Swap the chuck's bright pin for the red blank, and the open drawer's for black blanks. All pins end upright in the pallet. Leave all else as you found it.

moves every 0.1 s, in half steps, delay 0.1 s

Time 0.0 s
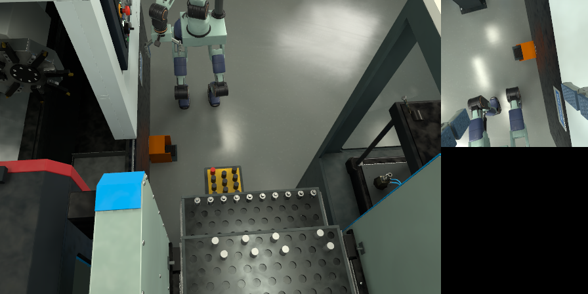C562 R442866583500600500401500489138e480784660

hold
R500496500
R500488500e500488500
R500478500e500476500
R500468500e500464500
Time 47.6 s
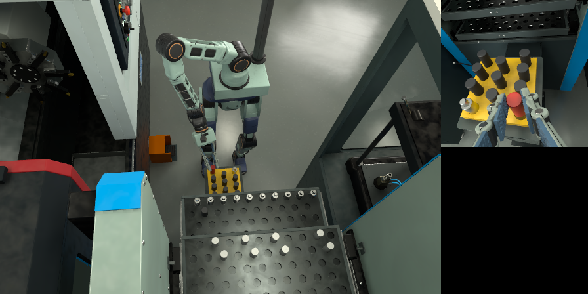C562 R505901442527571435408500462024e463769506

R451458481498530501500e527460516
R438464481497534499500
R434468481499534498500
R433470477500534500500
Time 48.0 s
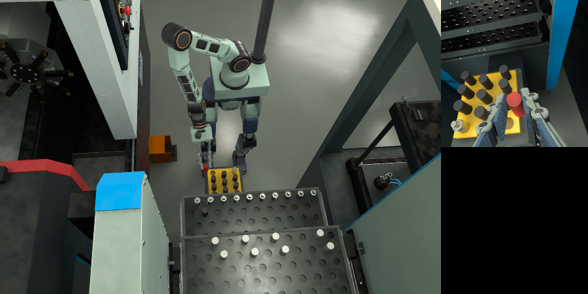C562 R495892439512571431401500483024e470759509

R434470476500534500500
R438472480499532492500
R445472483497530484500
R446474485495528480500
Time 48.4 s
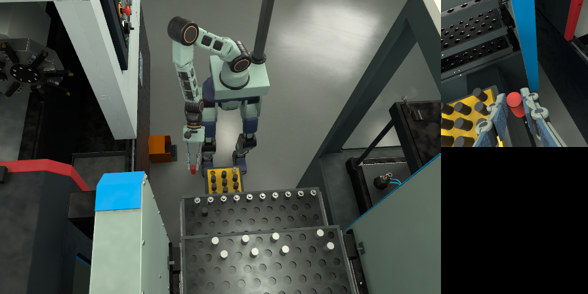C562 R482885434496571430400503508024e475753511

R448476484495526480500
R446478485493526479500
R446480485491526480500
R446478485491526480500
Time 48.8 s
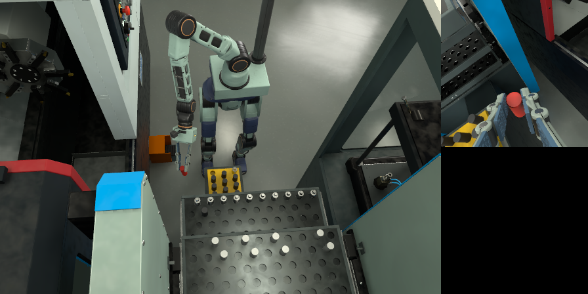C562 R470880430492570429406518528024e473753518

R447476483491526480500
R448478484490526482500e479514531
R446480485490528482500
R446482485487528481500
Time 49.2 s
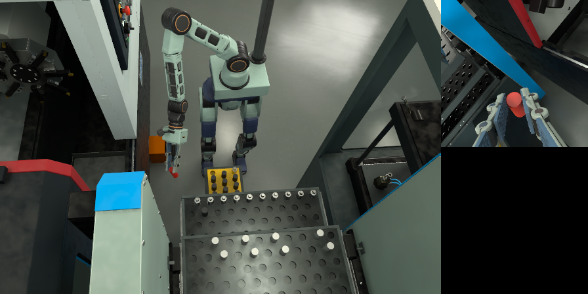C562 R459876426488567426417534544024e468755525

R449484486487526481500
R443482488486526484500
R443482488484526484500
R444484490484526484500
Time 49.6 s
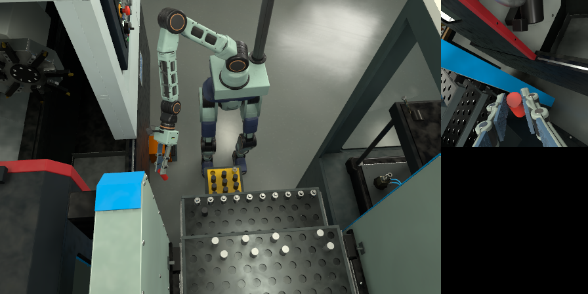C562 R447872423482562424433549556024e464759529

R442486491485526486500
R442488491483526487500
R442490493483528487500
R441490495481526488500
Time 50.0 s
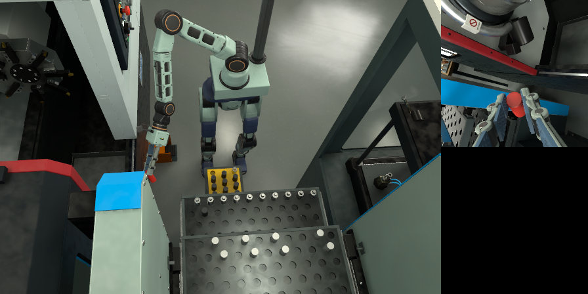C562 R435869420473555421451563560024e459764532

R443490495481526490500
R440490493481526490500
R444492490480526490500
R442490493478526493500
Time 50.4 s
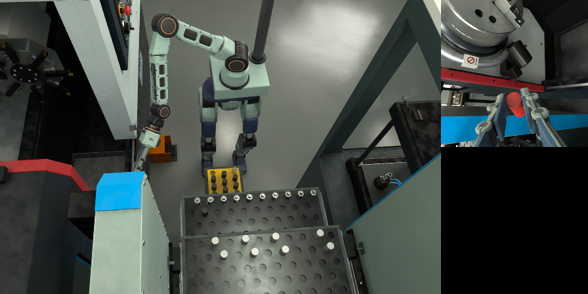C562 R422868418462547421470575559024e455770533

R443490495478528493500
R443490495478526493500
R440490493479526495500e482540496
R441490495480526497500
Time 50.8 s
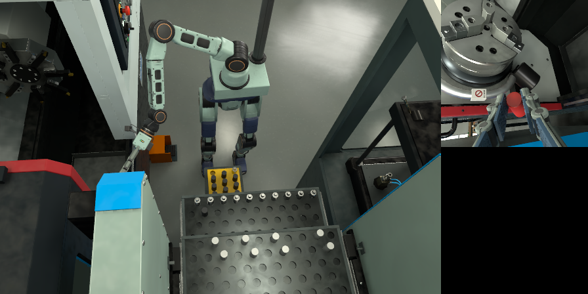C562 R409866416449537423486585551024e451778533

R441490495478526497500
R433490492473518497500
R421492487469512496500
R409494489467506497500
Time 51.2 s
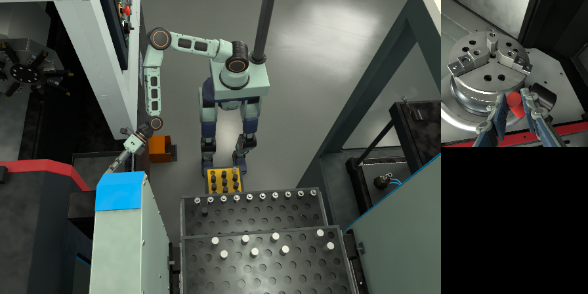C562 R396864414436527428497593537024e447788531

R407494490466500499500
R406494491464498500500
R410496491466500499500e489616512
R414498492475500500500
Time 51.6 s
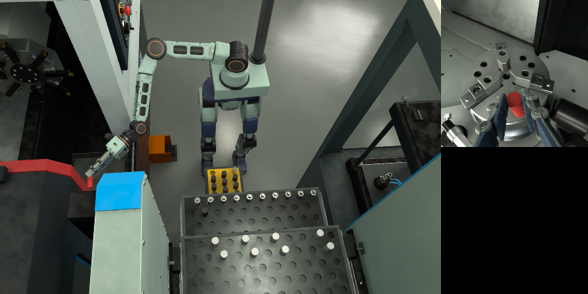C562 R376862411435509424500599513024e442809535

R421500494485500501500
R430500495494500500500
R439498496
R450498496
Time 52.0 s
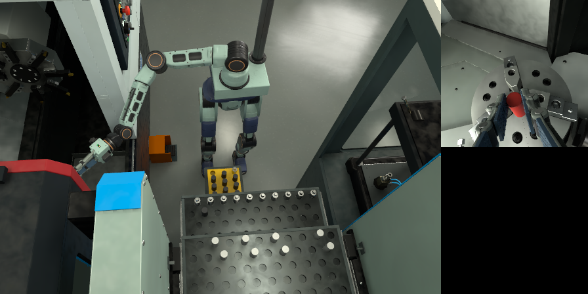C562 R358863409435500424500600500024e442825532

R463498496
R476496498
R487496498
hold
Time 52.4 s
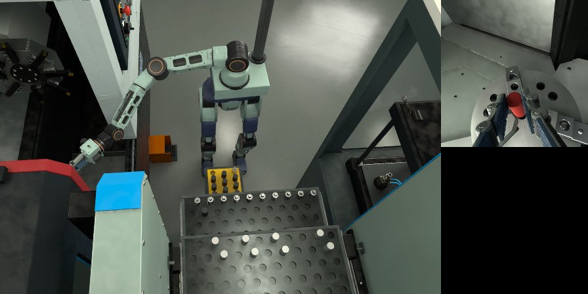C562 R349862408435500424500600500024e443829527

hold
hold
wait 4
R499496498
R498496494
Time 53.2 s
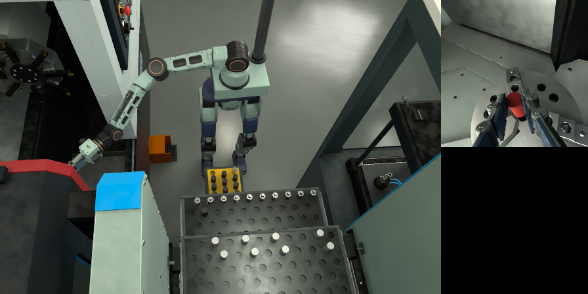C562 R349862408435500424500600500024e443829526

R499498492
R500500489
R498498488
R498498488
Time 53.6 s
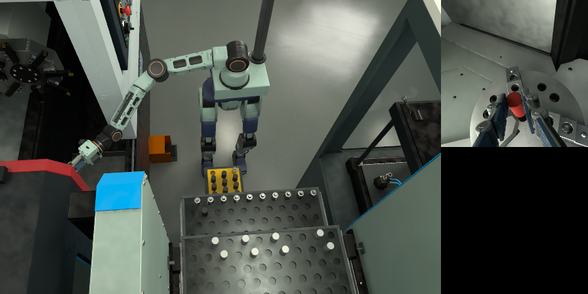C562 R348862407435500424500600500024e443829524

R500498489
R500498489
R500498489
R500500489
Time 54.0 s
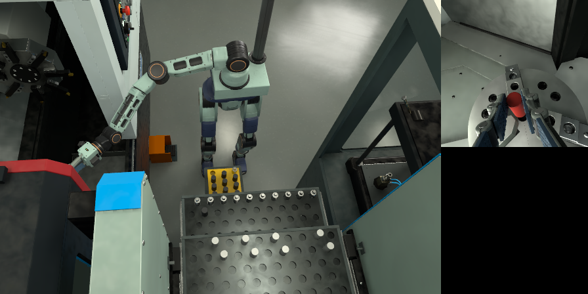C562 R348862404435500424500600500024e444830521

R500500489
R499498492
R499496492
R500498489
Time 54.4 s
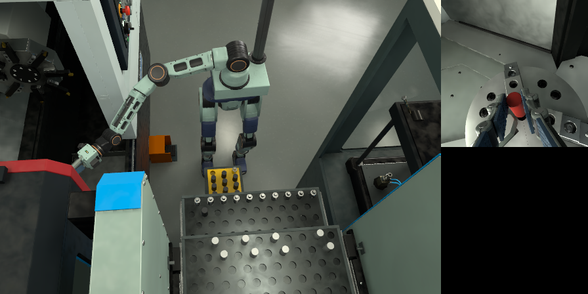C562 R348862402435500424500600500024e444830519

R502500487
R502500487
R500500489
R500500489
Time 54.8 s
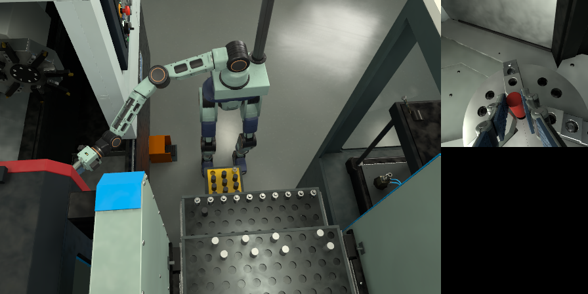C562 R349862399435500424500600500024e445831516

R500500489
R500498494
R501498496
hold
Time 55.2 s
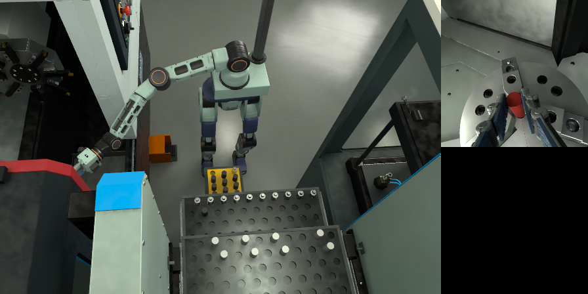C562 R349862397435500424500600500024e445831514

R501498496
hold
R499498498
R499498498
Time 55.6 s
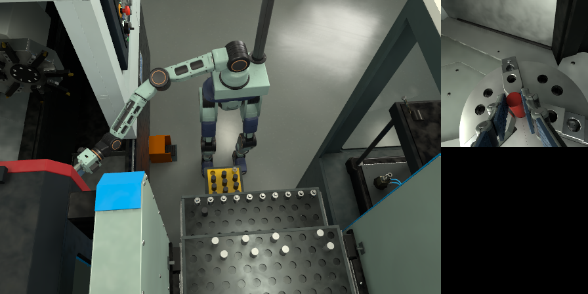C562 R349862396435500424500600500024e446831513

hold
R501498496
R500500500
hold
hold
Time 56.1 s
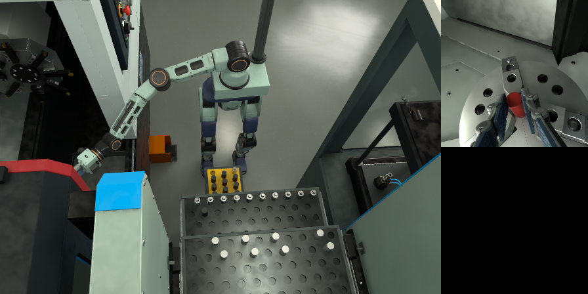C562 R349862396435500424500600500024e446831513

R500498500
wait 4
R500500500
R501502502
R500504500
R500504500
hold
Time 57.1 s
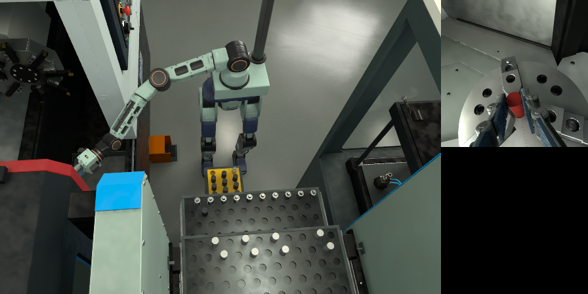C562 R349862396435500424500600500024e446831513

R501502502
hold
R501502502
R500502500
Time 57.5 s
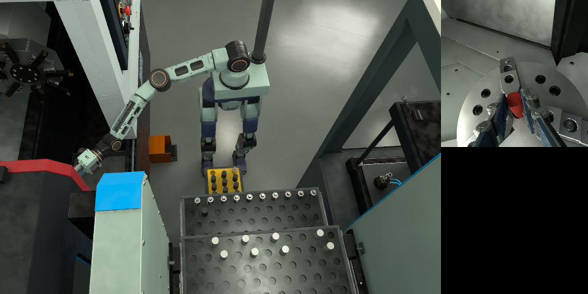C562 R349863396435500424500600500024e446832513

hold
R500502500
hold
hold
R500500500
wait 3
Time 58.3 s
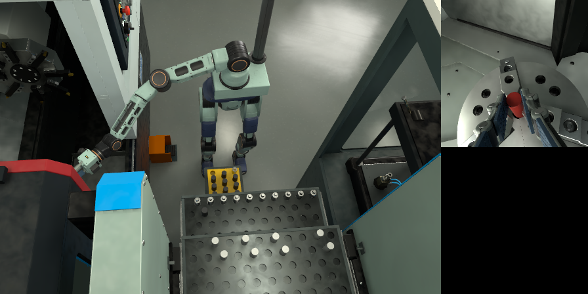C562 R349863396435500424500600500024e446832513

hold
hold
R500500500502500499516
hold
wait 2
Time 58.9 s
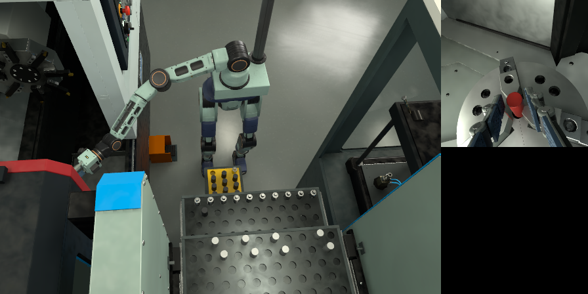C562 R349863396435501424500600500040e446832513

R503500503
R508500510
R515500518
R522500526
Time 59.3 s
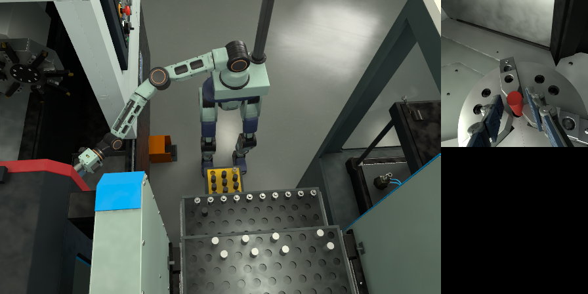C562 R350863398435501424500600501040e445831515

R530498530
R538496529
R541496526
R536496519
